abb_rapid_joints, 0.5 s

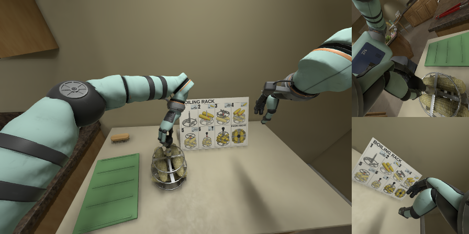R joints 141 99 -110 131 -123 98 -134, 394 -304 1227, 0 0 -100, 94 -34 0, 36, tips 13 15 105, 20 63 105, 5 64 105. L joints 113 17 -98 57 -99 145 -28, 432 -6 1107, -1 -2 -100, 87 -50 1, 30, tips 13 -17 105, 21 -60 105, 5 -61 105. Torso joints 299. Base. Camera 120 -10 1443, 80 -7 -60, -8 -100 0
T_ROB_R: MoveAbsJ [141.3,99.1,-110.3,130.8,-122.6,98.0,-134.4], vmax, fine, tool0;
T_ROB_R: g_MoveTo 36.3;
T_ROB_R: Set_thumb [12.7,14.6,104.6];
T_ROB_R: Set_index [20.0,63.4,105.3];
T_ROB_R: Set_middle [5.3,63.7,105.3];
T_ROB_L: MoveAbsJ [113.4,16.6,-97.9,57.2,-99.2,144.6,-28.3], vmax, fine, tool0;
T_ROB_L: g_MoveTo 30.4;
T_ROB_L: Set_thumb [13.1,-17.3,104.6];
T_ROB_L: Set_index [20.9,-60.1,105.2];
T_ROB_L: Set_middle [5.4,-60.6,105.3];
Set_torso [299.4];
Set_base [0.0,0.0,0.0];

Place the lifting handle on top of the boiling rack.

T_ROB_R: MoveAbsJ [141.2,99.0,-110.3,130.7,-122.6,98.0,-134.4], vmax, fine, tool0;
T_ROB_R: g_MoveTo 36.5;
T_ROB_R: Set_thumb [12.8,14.6,104.6];
T_ROB_R: Set_middle [5.2,63.3,105.4];
T_ROB_L: MoveAbsJ [112.2,16.6,-97.3,57.9,-99.3,143.0,-26.6], vmax, fine, tool0;
T_ROB_L: g_MoveTo 15.9;
T_ROB_L: Set_thumb [15.2,-38.3,99.5];
T_ROB_L: Set_index [19.0,-50.2,103.4];
T_ROB_L: Set_middle [5.2,-50.5,102.2];
Set_base [0.1,0.0,0.0];
